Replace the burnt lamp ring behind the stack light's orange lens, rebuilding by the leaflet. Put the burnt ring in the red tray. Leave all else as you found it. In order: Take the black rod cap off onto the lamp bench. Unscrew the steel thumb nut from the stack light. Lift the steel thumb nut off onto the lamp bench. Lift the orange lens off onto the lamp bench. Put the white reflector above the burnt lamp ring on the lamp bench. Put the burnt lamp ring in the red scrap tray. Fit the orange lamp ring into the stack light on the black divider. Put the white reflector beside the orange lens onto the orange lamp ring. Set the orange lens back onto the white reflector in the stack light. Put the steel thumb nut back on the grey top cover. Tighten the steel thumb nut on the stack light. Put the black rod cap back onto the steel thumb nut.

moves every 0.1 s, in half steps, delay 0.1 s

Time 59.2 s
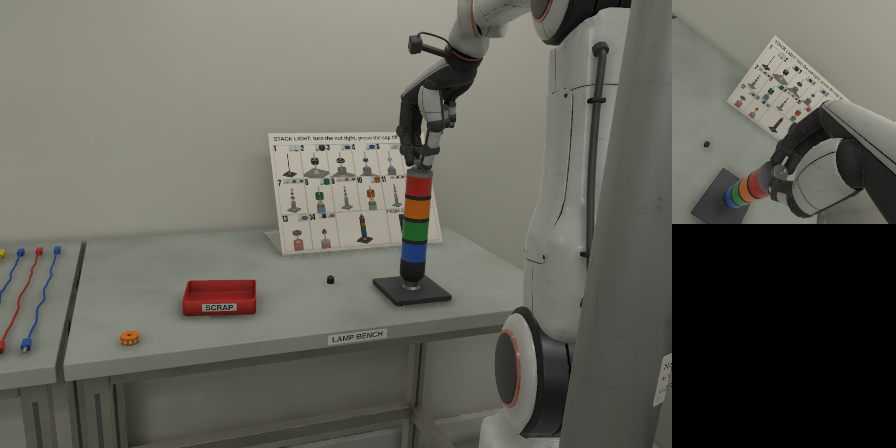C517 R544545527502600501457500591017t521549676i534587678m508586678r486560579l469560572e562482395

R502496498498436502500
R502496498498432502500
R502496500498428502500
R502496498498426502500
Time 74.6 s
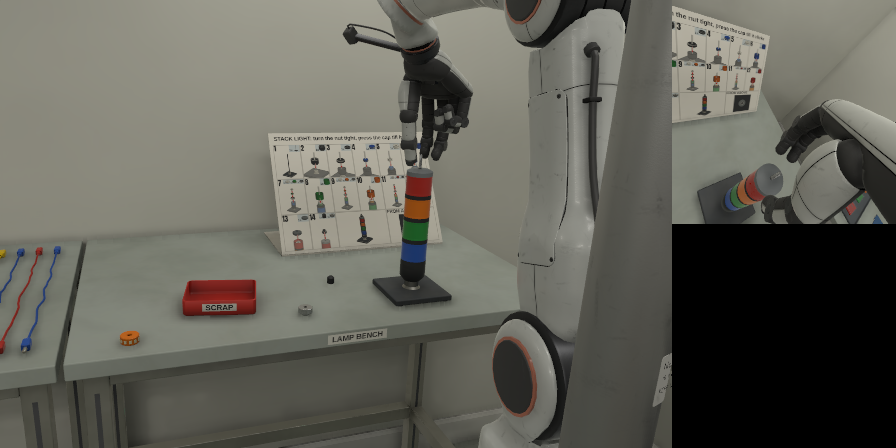C517 R543545527501600500554500584062t521525676i533609677m509608677r486557594l470555585e557483396

R500580498
R502558498
R502538498
R500516500
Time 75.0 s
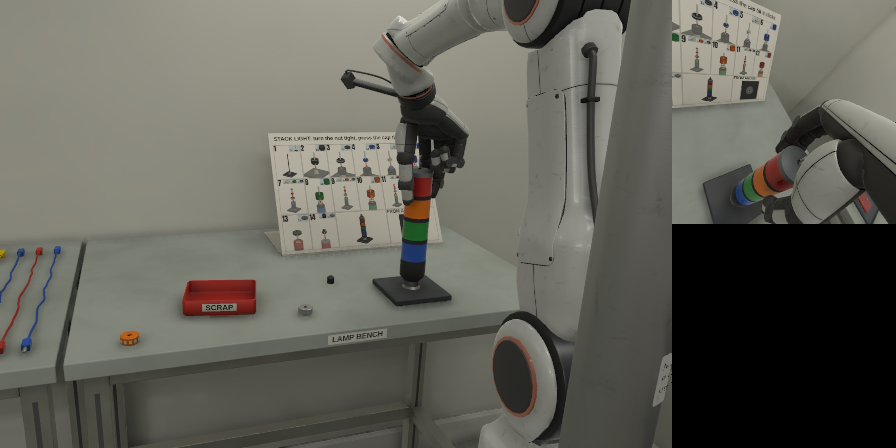C517 R543563527501600500553500585062t521525676i533609677m509608677r486557594l470555585e557483397

R500504498
hold
Rt500502501i500498501m500498501
Rt500508501i500493501m500492501
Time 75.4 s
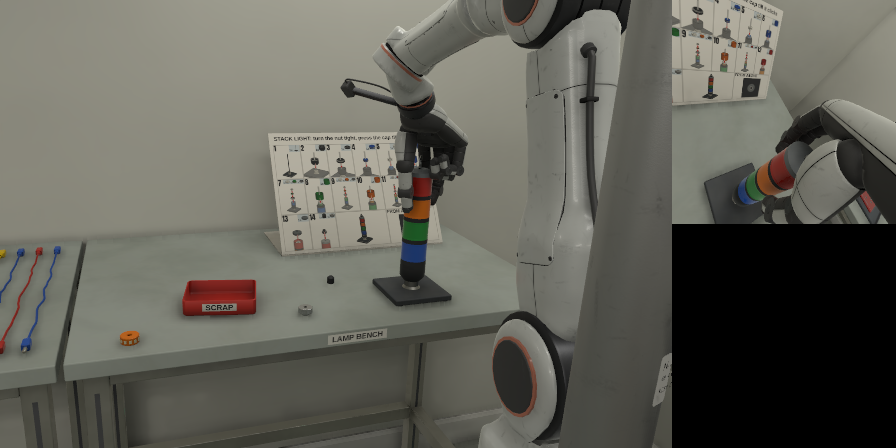C517 R543565527500600500554500584062t521525676i533609677m509608677r486557594l470555585e557483398

Rt500511500i500489500m500488500
Rt500507500i500492500m500493500
Rt500504499i500498499m500498499r500500499l501500499
Rt501508498i500497499m500498498r500500496l501501497
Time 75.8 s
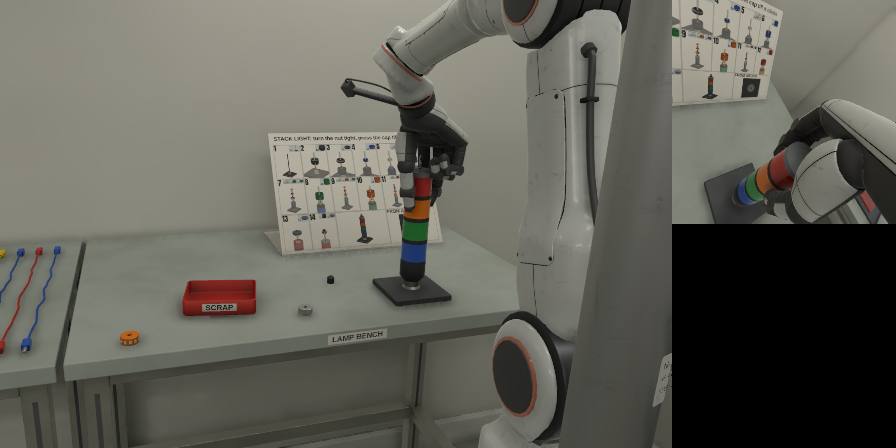C517 R543565527500600500554500584044t521533677i534600678m509598678r486557594l470555585e557483397

Rt501513497i499495499m500495498l501501496
Ri499494499r500500496l501501496
Rt501513497i499492498m500493498r500500496l501501496
Rr500500496
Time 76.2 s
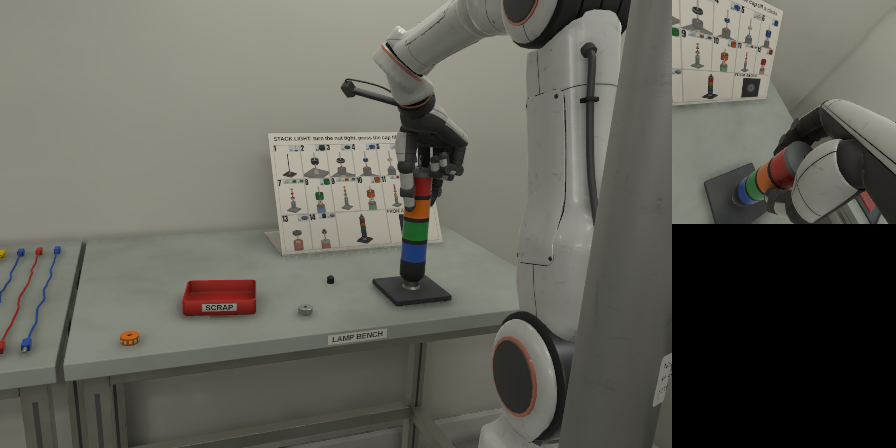C517 R543565527500600500554500584042t521536676i533600678m509598677r486557589l470556581e557483398

Rm500493498r500501496l500500497
Rr500501496l500500497
hold
Rr499501496l500501497
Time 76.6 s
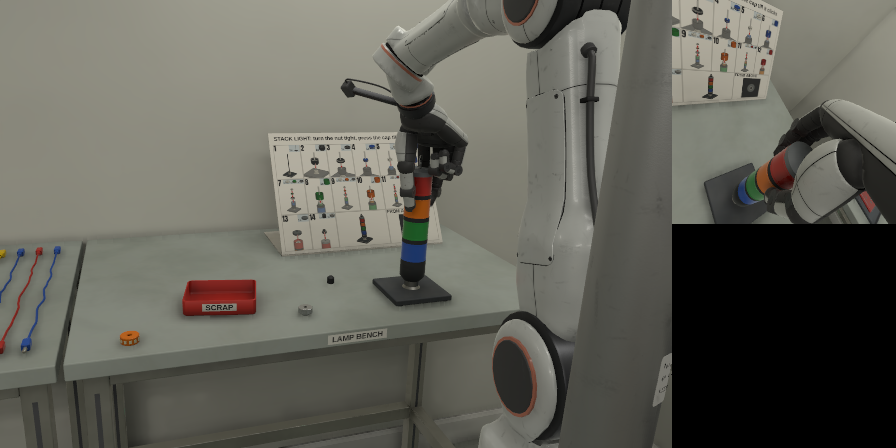C517 R543565527500600500554500584042t521536676i533599678m509598677r486558584l470557576e557483398

hold
hold
R500482498r500502499l500501498
R500464498
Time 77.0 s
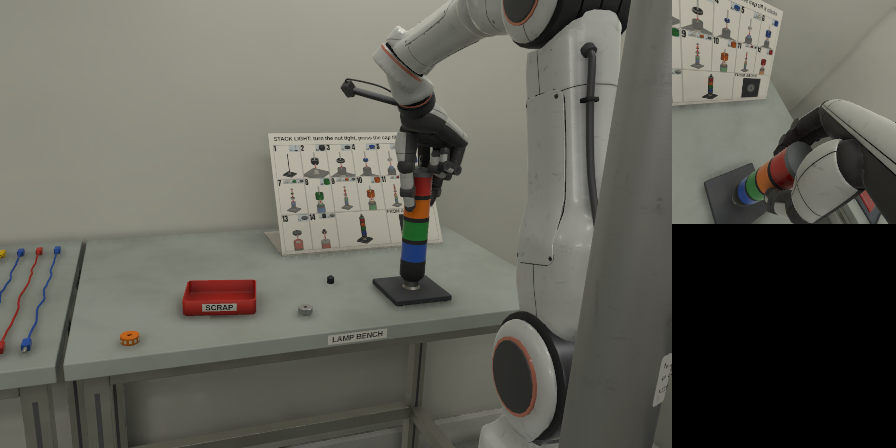C517 R543565527500600500554500584042t521536676i533599678m509598677r486558581l469558573e557483398

R502446498
R502436498r499502499
R500430498
R500430498
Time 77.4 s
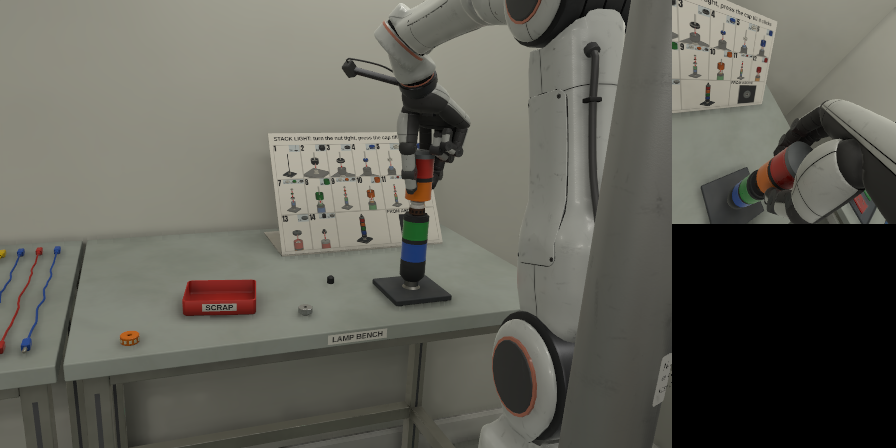C517 R544555527500600500554500584042t521535676i533599677m509598677r486560580l469559572e557483396

R500430498
R500430498
R498436498
R490448496
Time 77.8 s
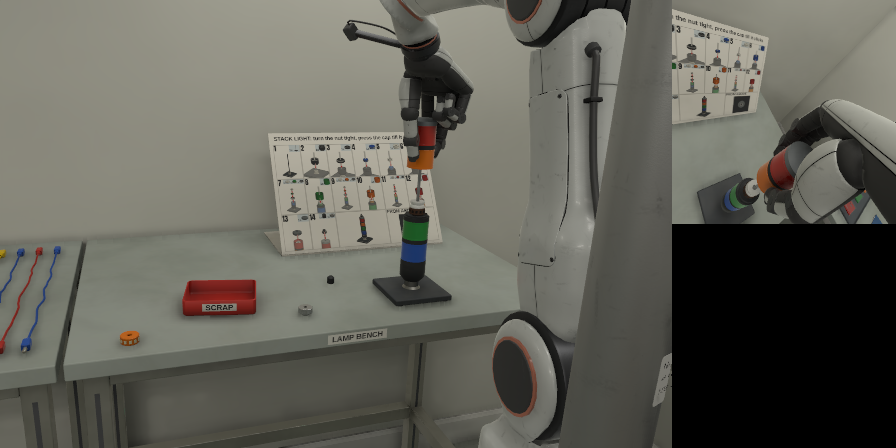C517 R543539527500600500554500584042t521535676i533599677m509598677r485561579l469559572e557483396

R466474488
R441504479
R423528474
R415542472
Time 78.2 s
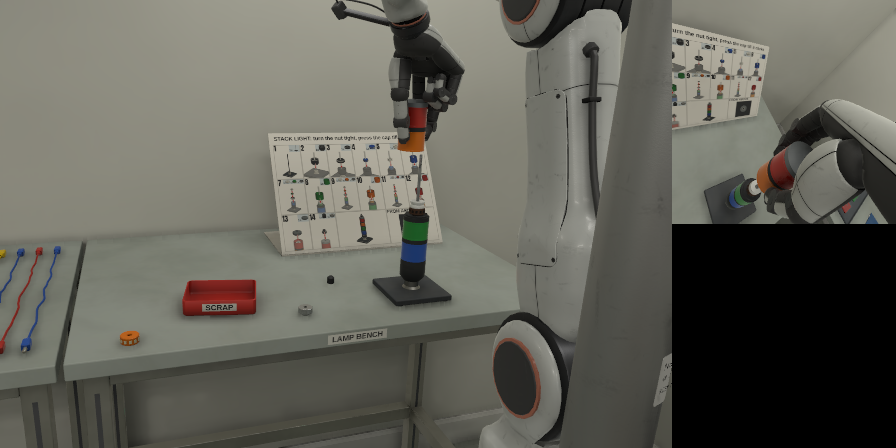C517 R536534524501600500554500584042t521536676i533599677m509598677r485561579l469559572e556483396

R419556474
R427566475
R439578479
R451586484
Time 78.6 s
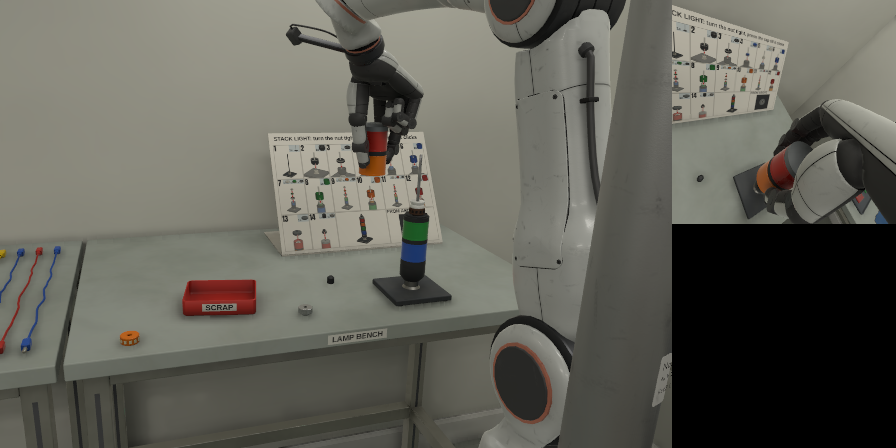C517 R519546519501600500554499584042t522535676i533599677m509598677r485561579l469559572e553483396

R463594486
R472596489
R480598491
R486598493
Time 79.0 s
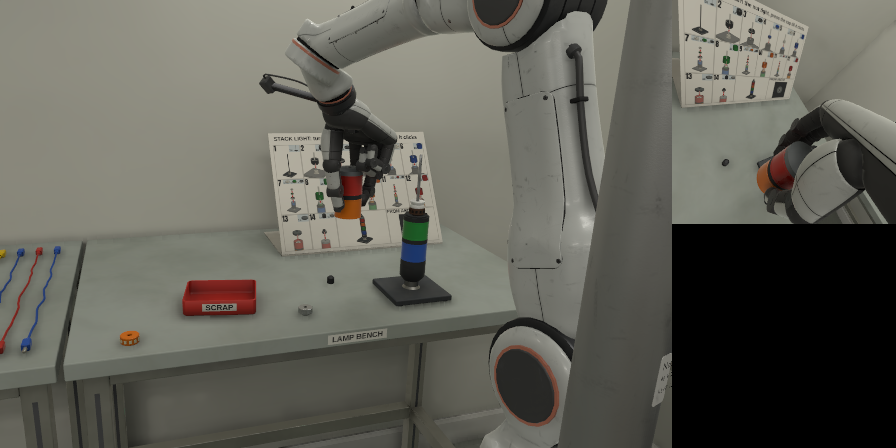C517 R509566516501600500554499584042t522535676i533599677m509598677r485561579l469559572e549484399

R490602496
R494600498
R496594498
R498582498
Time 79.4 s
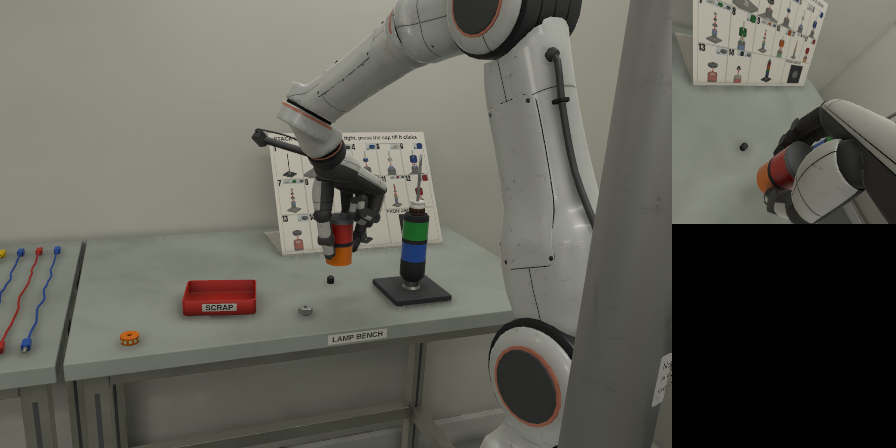C517 R507586515501600500554500584042t522535676i533599677m509598677r485561579l469559572e546486404

R502560498t500513498
R502542498
R502522500
R502512498
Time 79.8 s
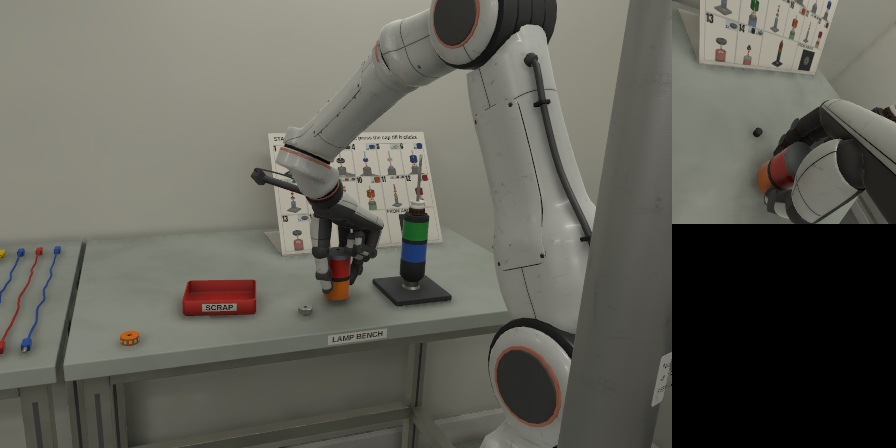C517 R506604515501600500554500584042t521535676i533599677m509598677r485561579l469559572e542489409

R502504498500502500500
hold
hold
R502500498
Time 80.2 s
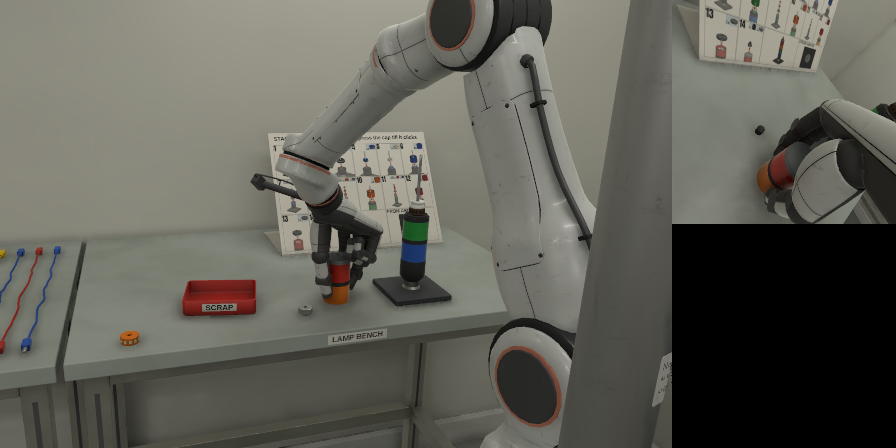C517 R506605515501600500554500584042t521535676i533599677m509598677r485561579l469559572e542489410

Rt501510498i500495499m500495499
Rt500503500i500498500m500498500
Rt500499500i500501500m500501500
Rt500499500
Rt500498500i500502500m500502500
Rt500498500i500502500m500502500
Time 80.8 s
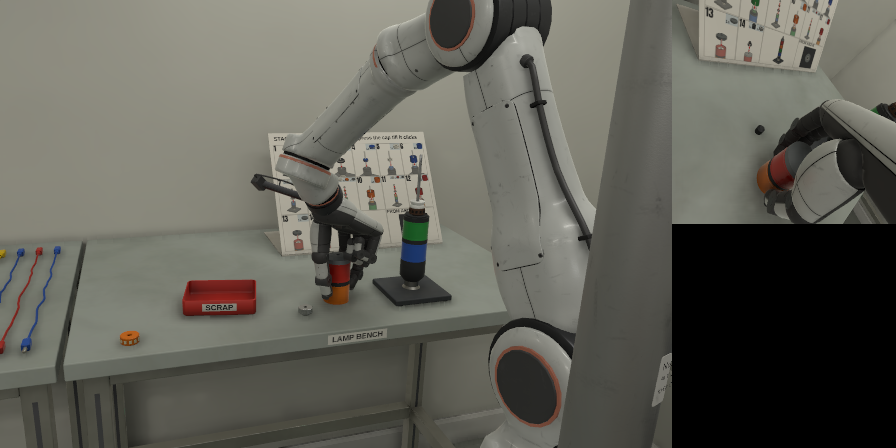C517 R506606515501600500554500584045t521533677i534600678m509599678r485561579l469559572e542489410

Rt500493500i500506500m500506500r500499502l500499502
Rl501496504
Rt501496500i500503500m500504500r500497508l500499506
Rr500498505l501499504
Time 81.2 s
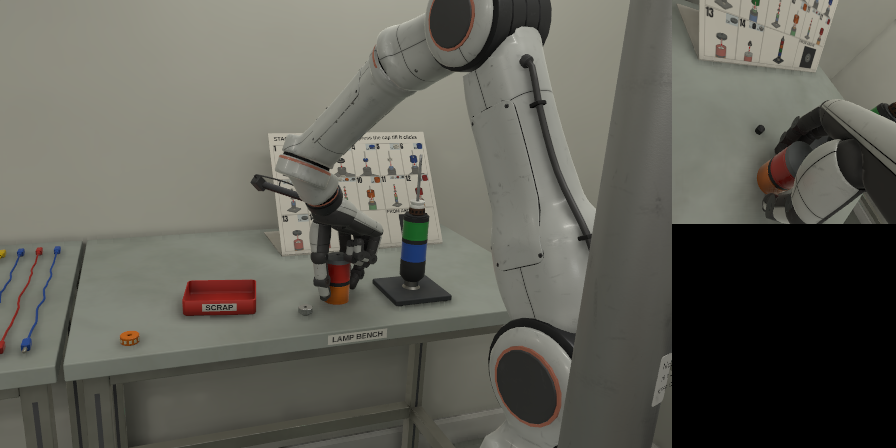C517 R506606515501600500554500584056t520528677i534606678m509604678r486560581l469557574e542489410

R502496500r501496506l501499508
R502482498r501498505
R502462498l501500505
R502432498r500500503
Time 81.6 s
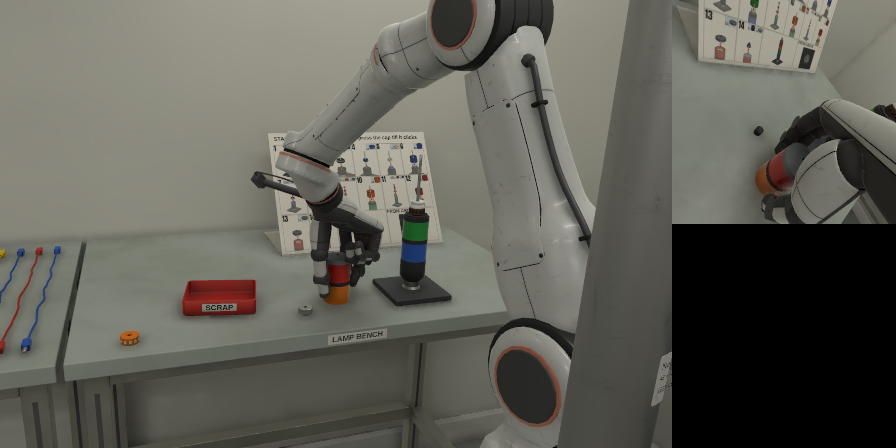C517 R506603515501600500554500584058t521527677i534606678m509606678r487556590l469555583e542489409

R502410500t500503500i500498500m500498500r499501503
R502396500t500509500i500492500m500492500
R504392500t500501500i500498500m500498500
R512392501t500504499i500499500m500498499r500501499l500500499
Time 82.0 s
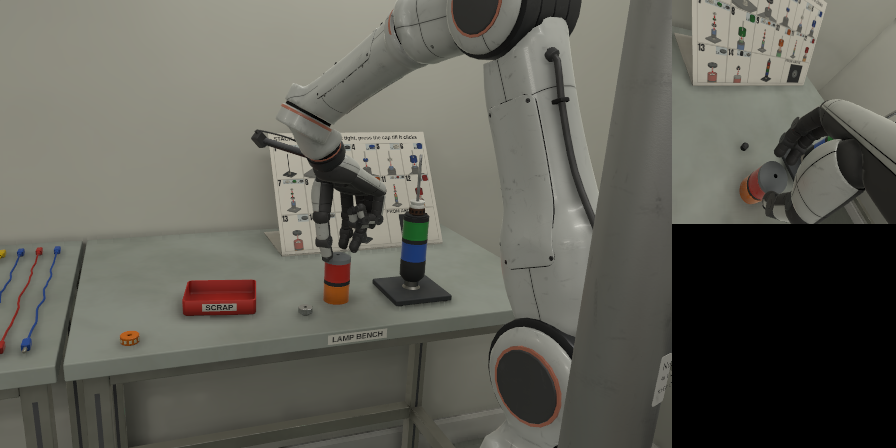C517 R507584515501600500554499584048t521532677i534601678m509601678r486557593l470556584e546486403

R520392503t500501500i500499500m500498500r500500501l500499500
R528396507t500504500i500496500m500496500r500500501
R536396510t500503500m500496500
R547402512t500504500i500496500m500496500
